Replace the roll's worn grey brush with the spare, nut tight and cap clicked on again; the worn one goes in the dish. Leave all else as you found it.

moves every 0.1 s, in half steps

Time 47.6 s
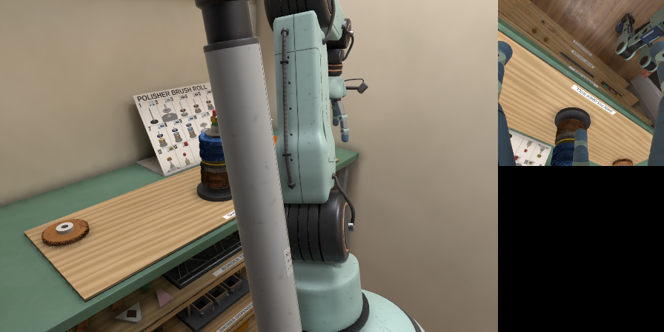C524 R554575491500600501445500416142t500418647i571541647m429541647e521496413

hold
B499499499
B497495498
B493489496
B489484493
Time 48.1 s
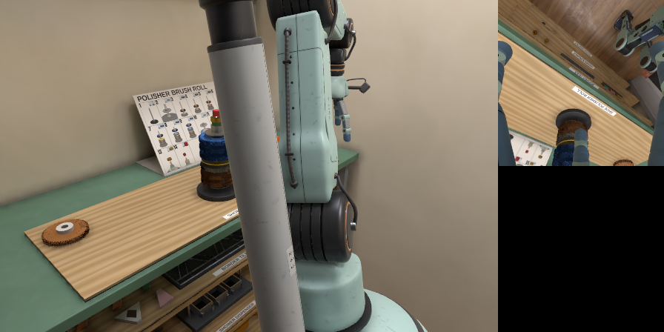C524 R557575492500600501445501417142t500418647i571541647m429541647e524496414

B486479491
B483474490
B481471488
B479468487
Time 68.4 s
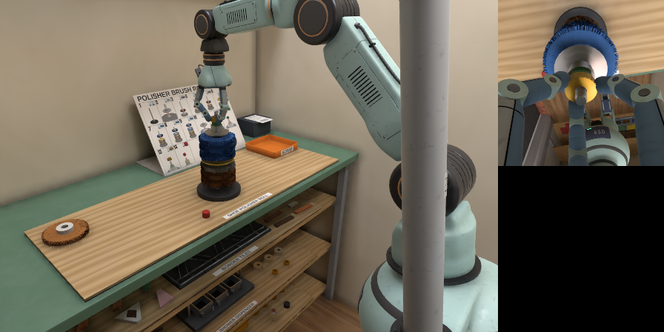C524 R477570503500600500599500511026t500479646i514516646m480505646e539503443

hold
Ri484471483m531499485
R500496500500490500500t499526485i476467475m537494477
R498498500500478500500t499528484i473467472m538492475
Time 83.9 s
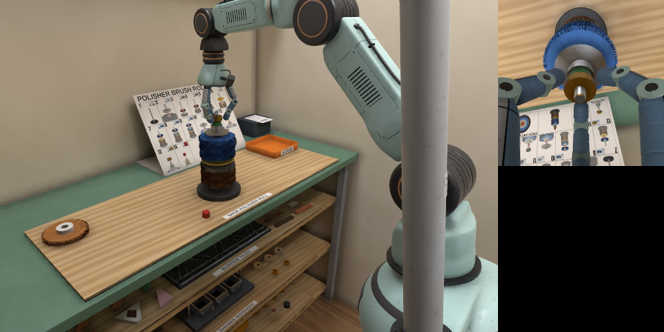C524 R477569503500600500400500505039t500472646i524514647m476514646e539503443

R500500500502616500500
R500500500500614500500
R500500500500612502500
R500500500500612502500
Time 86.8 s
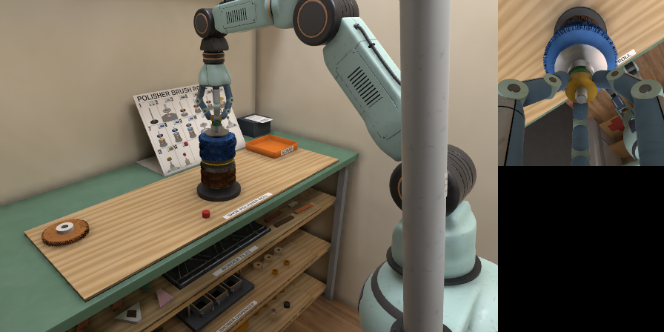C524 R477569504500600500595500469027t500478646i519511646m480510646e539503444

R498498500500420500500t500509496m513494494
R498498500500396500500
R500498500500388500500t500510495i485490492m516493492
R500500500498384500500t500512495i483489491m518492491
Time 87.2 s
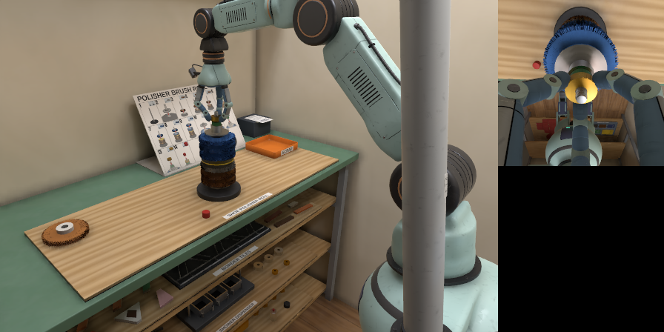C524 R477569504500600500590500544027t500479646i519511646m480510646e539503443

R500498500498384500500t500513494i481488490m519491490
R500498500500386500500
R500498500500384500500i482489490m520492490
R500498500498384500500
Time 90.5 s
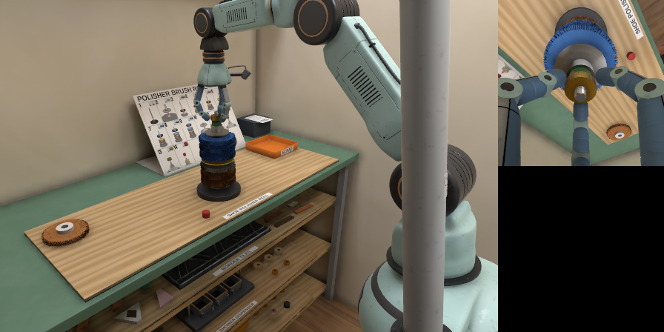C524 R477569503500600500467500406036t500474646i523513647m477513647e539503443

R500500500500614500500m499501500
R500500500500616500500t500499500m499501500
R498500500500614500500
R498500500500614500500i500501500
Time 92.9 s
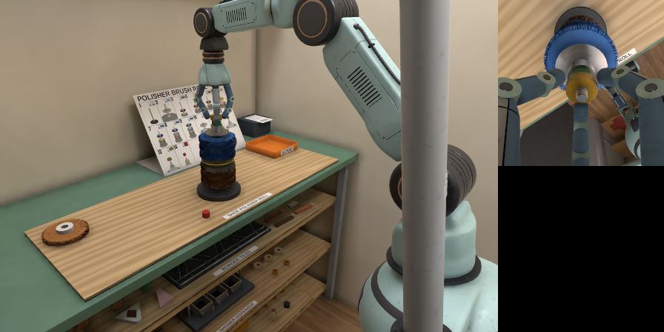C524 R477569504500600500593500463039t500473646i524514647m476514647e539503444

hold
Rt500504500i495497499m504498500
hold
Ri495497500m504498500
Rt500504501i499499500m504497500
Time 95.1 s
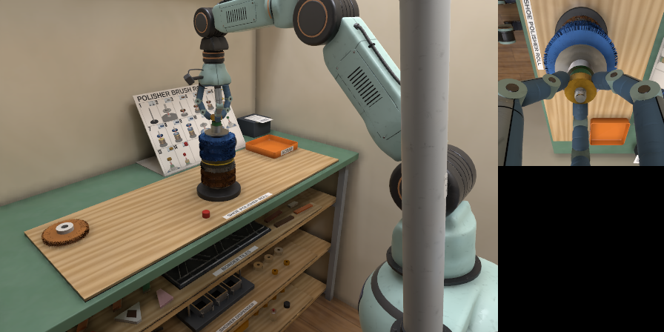C524 R477569503500600500471500596027t500478646i517511646m480511646e539503443

R500498500500384500500
R500498500500384500500
R500498500498384500500
R500498500498384500500t500514494i484489491m520491490
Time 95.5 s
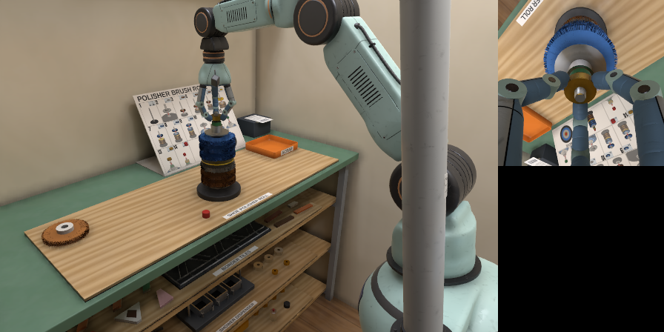C524 R477568503500600500404500529027t500478646i518511646m480510646e539503443

R500498500500384500500
R500498500500384500500
R500498500500384498500
R500500500500384500500
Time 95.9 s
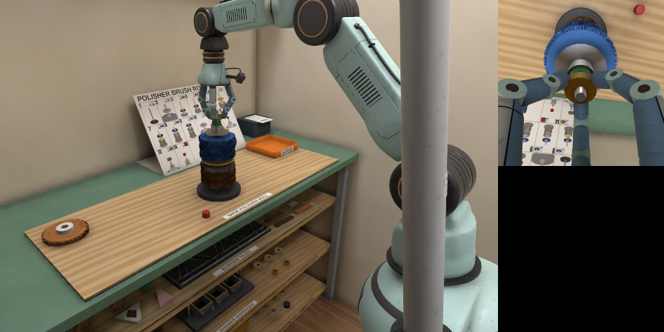C524 R477568503500600500416500446027t500478646i518510646m481511646e539503443

R498500500500384500500
R500498500500384500500
R498498500500384500500
R498500500500384500500
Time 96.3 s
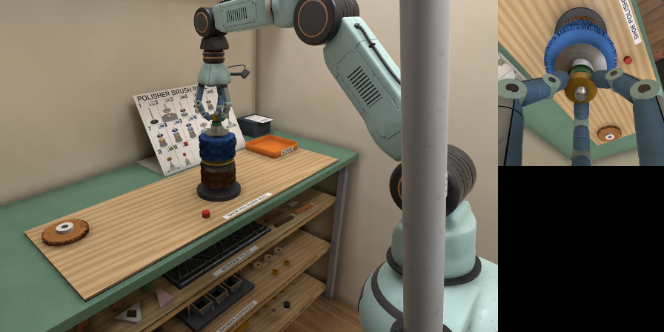C524 R477568503500600500487500401027t500478646i519510646m482511646e539503443

R500500500500390500500i481490490m518489490
R500498500500406500500
R498498500500442500500
R498500500500478500500
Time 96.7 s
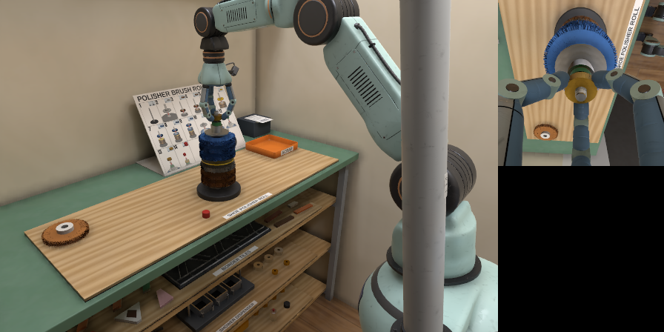C524 R477568503500600500542500409027t500478646i518511646m481511646e539503443

hold
hold
R498500500500506500500t500510496i486492493m514492493
R498500500500516500500t500504499i495497498m505497498
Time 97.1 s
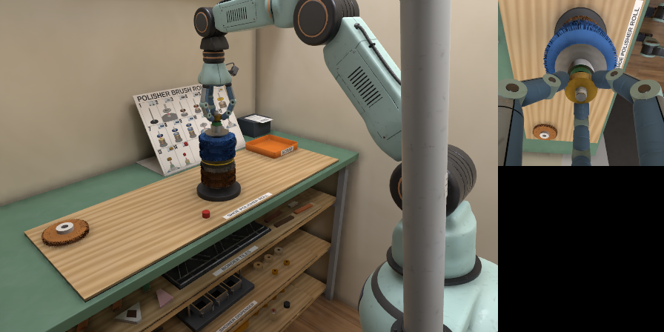C524 R477568503500600500540500408027t500478646i519510646m481512646e539503443

R498500500500550500500t500499500i501501500m499500500
R500500500500586500500t500497500i502502500m497501500
R500500500500604500500t500496500i502502500m496501500
R500500500502612500500
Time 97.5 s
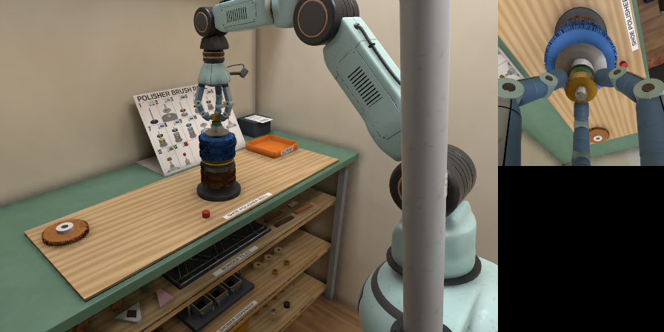C524 R477568504500600500477500403035t500474646i522512647m478513646e539503443

R500500500502614500500t500499500
R500500500500614500500t500499500i502502500m499501500
R500502500500614500500m499501500
R500502500500614500500
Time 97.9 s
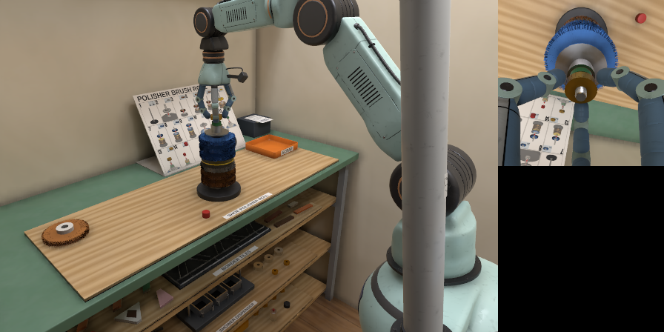C524 R477568504500600500411500454038t500473646i524514647m477514646e539503443

R500500500500614500500t500499500m499500500
R500500500500614500500
R500500500500614500500
R500500500502614500500
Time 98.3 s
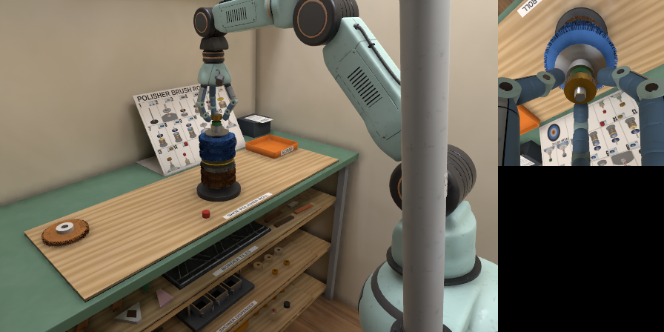C524 R477568503500600500404500527039t500472646i524514647m476514646e539503444

R500500500502614500500
R500500500500614502500
R500502500500612502500
R500502500500612500500
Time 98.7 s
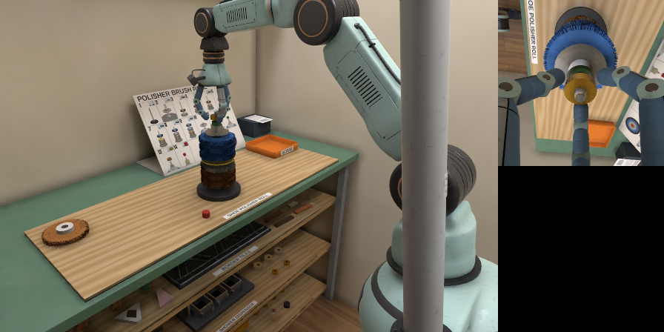C524 R477569504500600500466500594039t500472646i524514647m476514646e539503443

R500500500500614500500
R500500500500616500500
R500500500500614500500
R500500500502614500500
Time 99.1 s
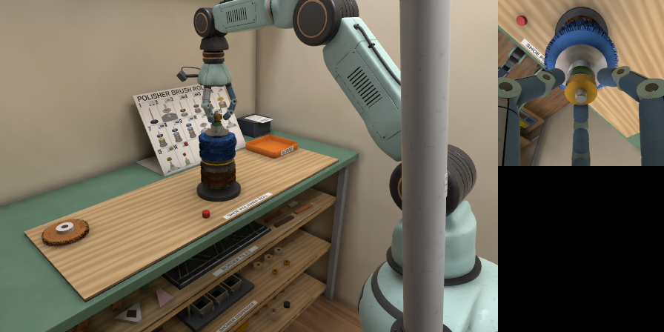C524 R477569504500600500549500587039t500472646i524514647m476514646e539503444

R500500500502614500500
R500500500500616500500
R500500500500614500500
R500502500502612500500
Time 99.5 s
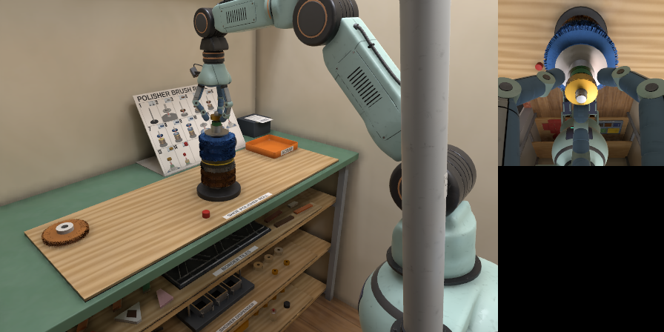C524 R477569504500600500598500519039t500472646i524514647m476514646e539503444

R500500500502608500500
R500500500500598500500
R500500500500558500500
R500500500500520500500
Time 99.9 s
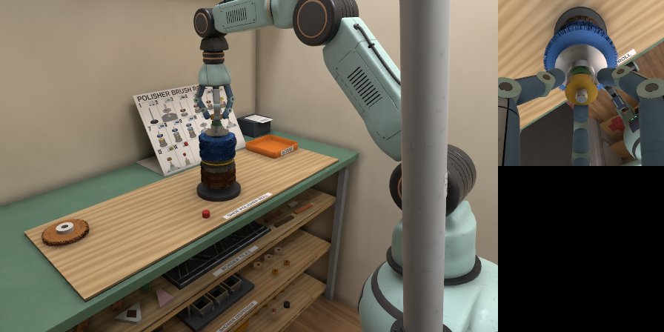C524 R477569504500600500593500465039t500472646i524514647m476514646e539503444

hold
hold
Rt500504501i495497500m504498500
hold
Rt500504500i495497500m504498500
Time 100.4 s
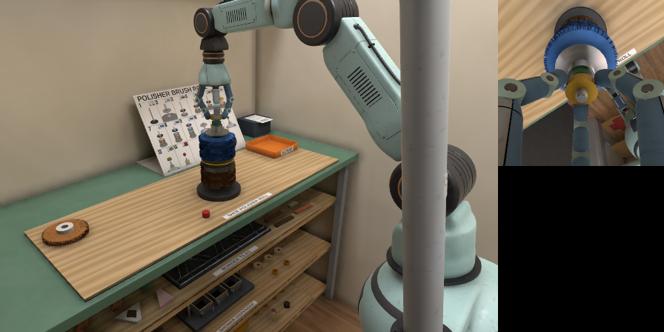C524 R477569504500600500593500463032t500476647i521512647m479512646e539503444

Rt500506500i499499500m504498500
Rt500506500m504498500
Rt500503499i494497498m504498499
Rt500509495i485491493m512492494
Rt500513493i479488489m518489490
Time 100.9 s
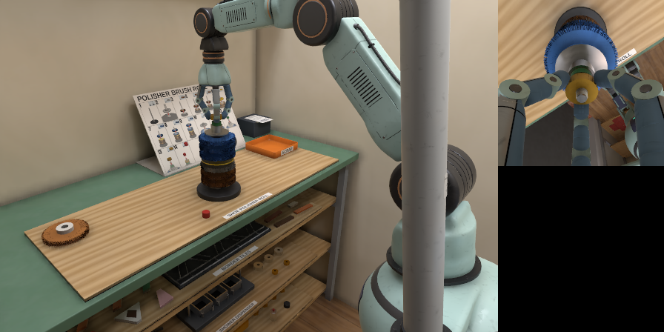C524 R477569504500600500593500464028t500478647i520512647m481511647e539503444

R500500500500494500500i481489490
R500500500500460500500m517491491
R500500500500420500500
R500500498500396500500
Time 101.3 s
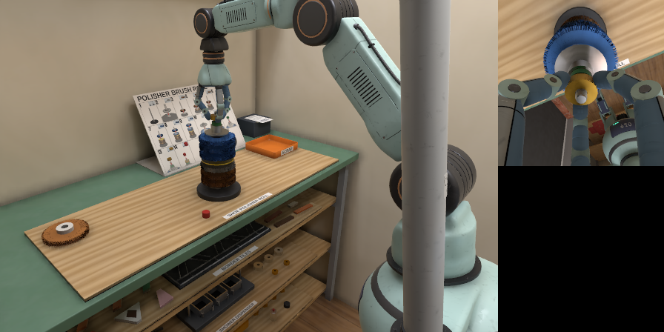C524 R477569504500600500600500493027t500479646i519512647m481510646e539503444

R500500498500388500500t500514493i480487489m520491489
R500500500498386500500t500516492i478486487m522490488
R500498500498384500500t500518491i476485485m524488486
R500498500500384500500
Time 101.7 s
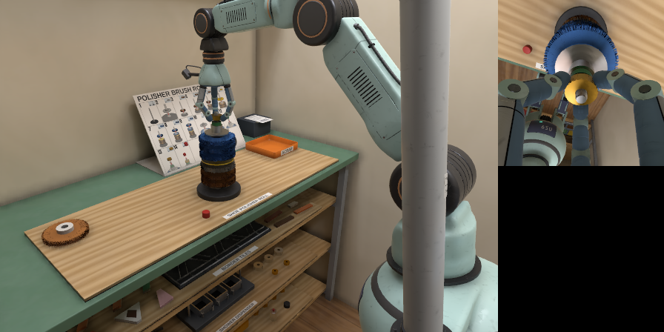C524 R477569503500600500578500562027t500479646i519512646m481510646e539503444

R500500500500384500500
R500498500498384500500m524489486
R500498500498384500500
R498500500500384500500
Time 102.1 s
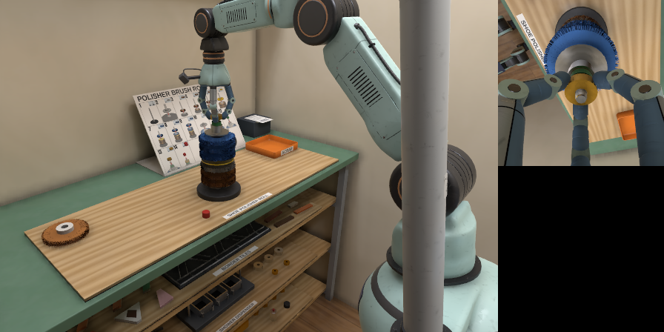C524 R477569503500600500492500600027t500479646i519512646m481510646e539503443

R498498500500384500500
R498498500498384500500
R498500500498384500500
R498500500500384500500
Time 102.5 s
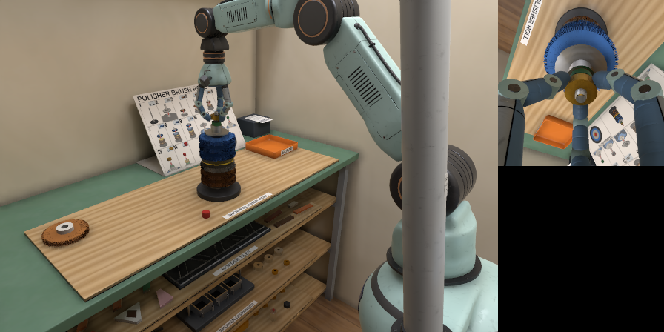C524 R477569503500600500419500558027t500479646i519511646m481510646e539503443

R498498500500386500500
R498498500500382500500
R498500500500384500500
R500500500500386500500
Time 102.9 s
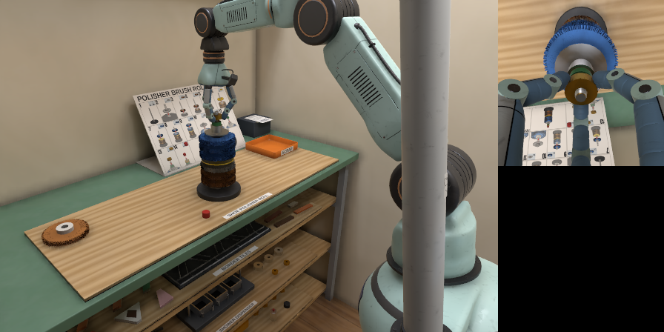C524 R477569504500600500403500476026t500479646i519511646m482511646e539503443

R500500498500384500500
R500500498500382500500
R500498500500384498500
R500496500500384498500
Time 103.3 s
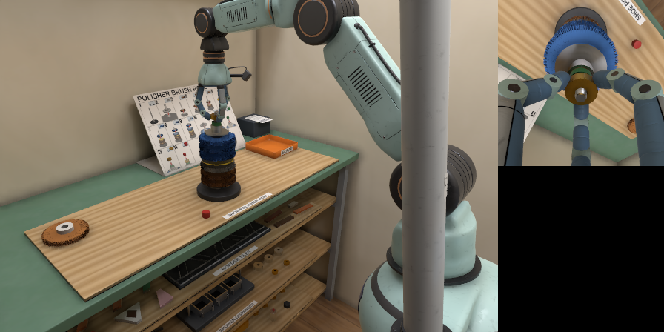C524 R477569504500600500456500410026t500479646i519511646m482511646e539503443

R498496500500386500500i477485486m523489487
R500496500500392500500
R500494500500406500500
R500496500500444500500
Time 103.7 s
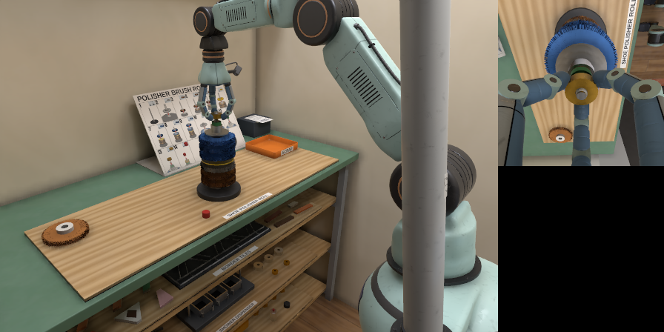C524 R477568504500600500534500406027t500479646i519511646m482511646e539503443

R500498500500480500500
Rt500516492i479487488m519490489
Rt500513494i483489491m516492492
R500498500
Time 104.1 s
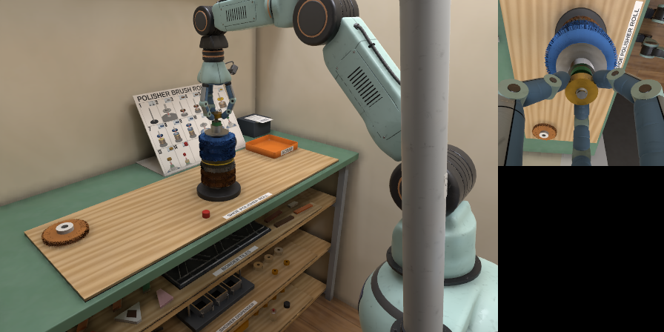C524 R477567504500600500542500409027t500479646i520511647m482511646e539503443

R500484500
R500468500
R500450498
R499442494500502500500t500515494i479488489m518490491
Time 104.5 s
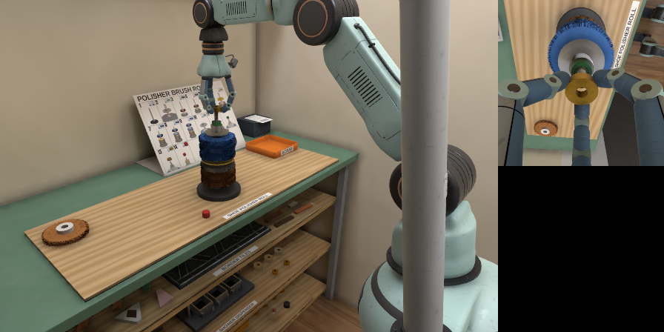C524 R477561503500600500542500409027t500479646i520511647m483511646e539503443

R495450472500510500500t500517492i477486487m520489489
R491464447500518500500t500518491i475485485m522488487
R487484419500528500500
R484502399500538500500
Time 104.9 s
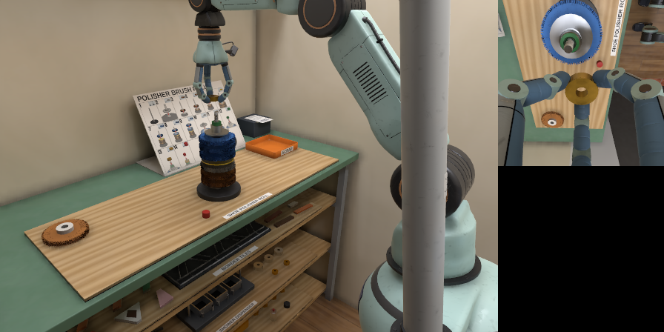C524 R475553493500600501529501404027t500479646i520511647m483511646e541498437

R483522395498546500500
R484540401498550500500
R487562419500550500500
R488584435500552500500
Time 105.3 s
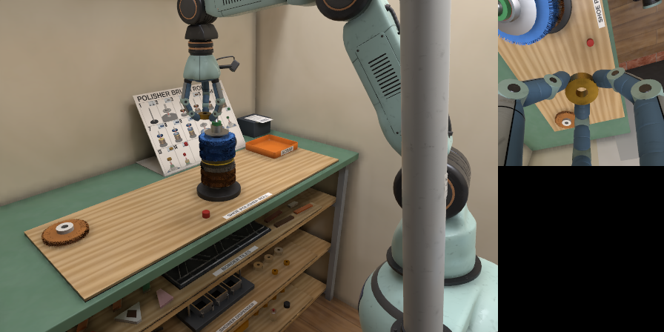C524 R472560474500600501499501400026t500479646i520511647m483511645e546491427

R492600459498550500500m521487488
R497606478498546500500
R500608490500542500500
R501608498500540500500
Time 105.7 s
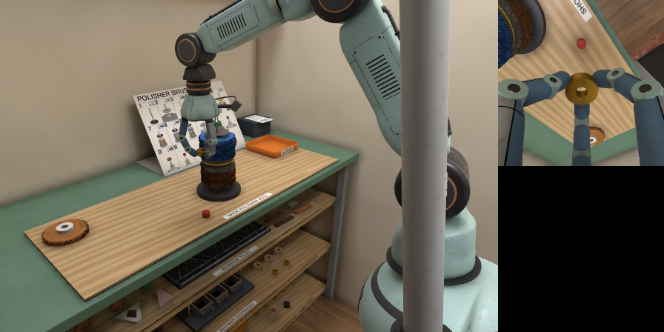C524 R471585466500600500460500409026t500479646i520511647m483511646e542493427

R502610500500538502500
R500604500500536502500
R500584500500530500500
R500558500500520500500
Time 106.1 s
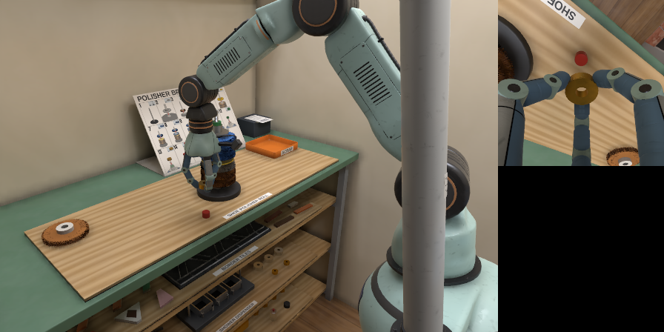C524 R471607466501600500437500423026t500479646i520511647m483511646e535499431

R502528500500510502500
R502508500
Rt501518491i474486485m520487488
hold
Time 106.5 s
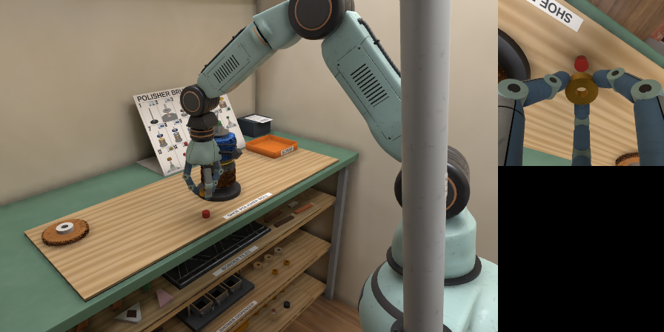C524 R471611466500600500433500426026t500479646i520511647m483511646e534500432

R498502500
R498520500
R499540502
R499552502
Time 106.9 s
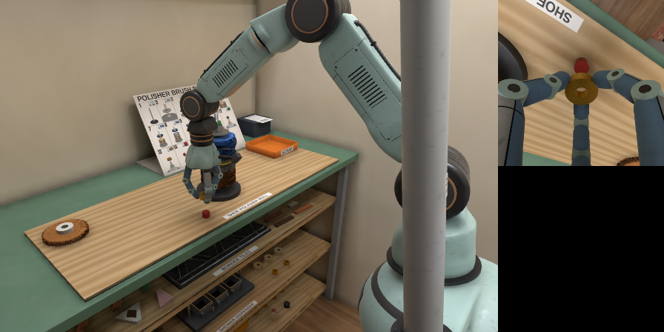C524 R471615466500600500433500425026t500479646i519511646m482511646e533502433

R498550500
R500538500
R502526500
hold
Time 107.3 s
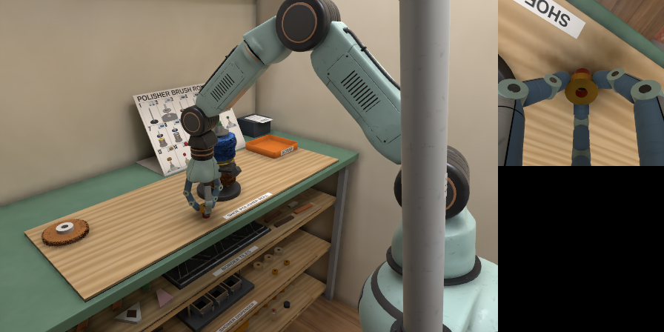C524 R471624466500600500433500425026t500479646i519512646m482511646e529505435

R500502500t501518491i476484485
hold
hold
Rt501514494i481488490m516490492
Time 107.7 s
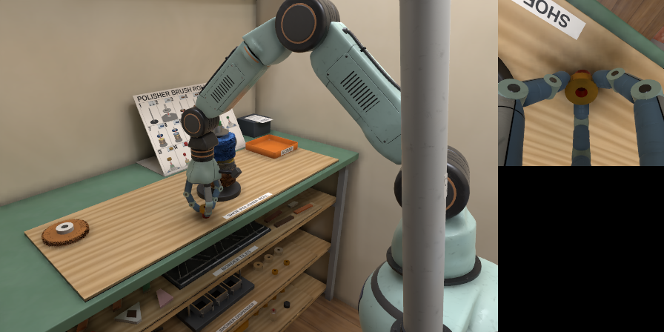C524 R471624466500600500433500425026t500479646i519511646m483511646e529505435

Rt500505498i493496497m506496498
R500500500t500499500i501501500m499500500
Rt500497500i503502500m498501500
Rt500496500i504502500m496502500
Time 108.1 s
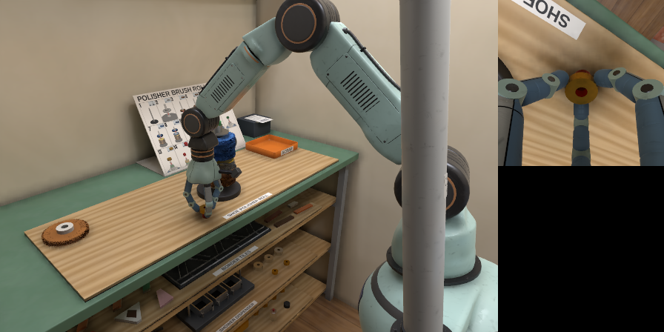C524 R471624466500600500433500425030t500477646i521512647m481511646e529506435

Rt500491500i507504500m492505500
Rt500493500i505503500m493504500
hold
hold
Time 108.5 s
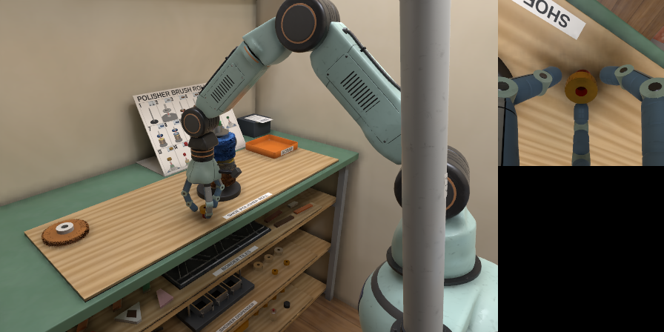C524 R471624466500600500433500425047t500468646i527516647m473516646e529505435

hold
R500498500
R500478500
R500454500500502500500
R500424500500510500500
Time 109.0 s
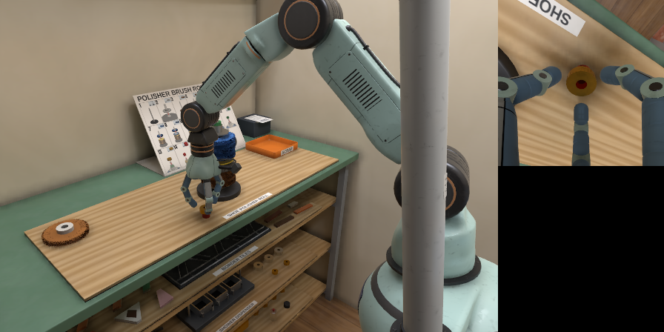C524 R471619466500600500433500426047t500468646i527516647m473516646e531503434

R500404500500522500500
R498392500500530500500
R500392500500534498500
R498390500500536498500
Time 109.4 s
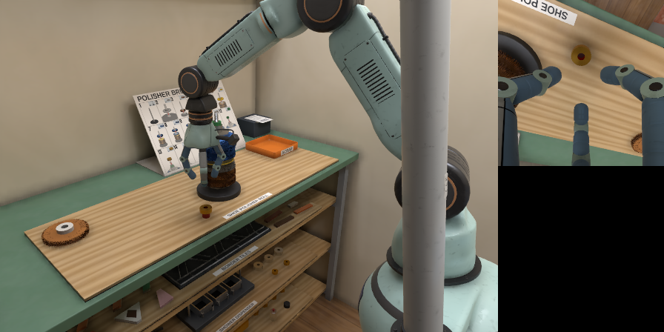C524 R471597466500600500419500441047t500468646i527516647m473516646e539496429

R499392502500538500500
R501396512500540500500
R504398524500542498500
R508404543500546498500
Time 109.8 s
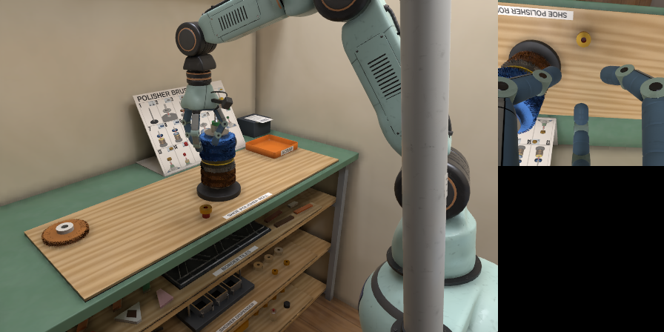C524 R471576468500600501407500464047t500468646i527516647m473516646e544492427

R511416561500548500500
R514438583500548500500
R517458597500546500500
R517478605500542500500
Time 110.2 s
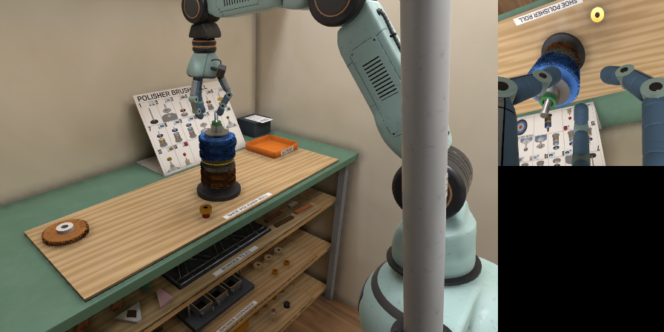C524 R473560482500600500400500498047t500468646i527516647m473516646e543495433

R518490603500536500500
R516498583500528500500
R510502557500520500500
R505502528
